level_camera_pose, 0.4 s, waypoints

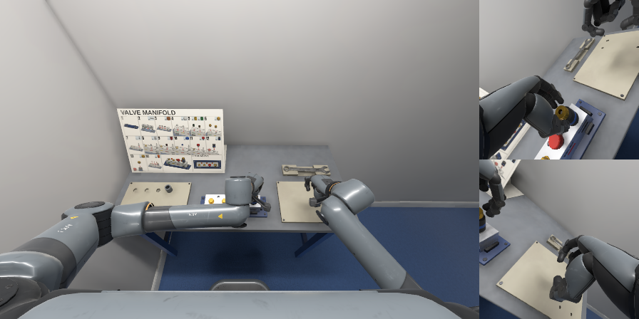R 270 605 308, 0 100 -1, -1 1 100, 16, tips 17 24 107, 26 69 109, 6 44 75, -13 40 66. L 56 626 323, 1 100 -1, -42 -1 -91, 35, tips 16 -21 124, 26 -72 124, 6 -72 125, -13 -40 67. Base. Head 0 52. Camera 752, 0 78 62, 100 0 0
R568651327500600499499501600016t500500500i500500500m500500500r500500500 L514656331501600499458499409035t500500500i500500500m500500500r500500500 B500500500 E500500

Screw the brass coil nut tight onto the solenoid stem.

Rm500500499 L515656331500600500544500410035
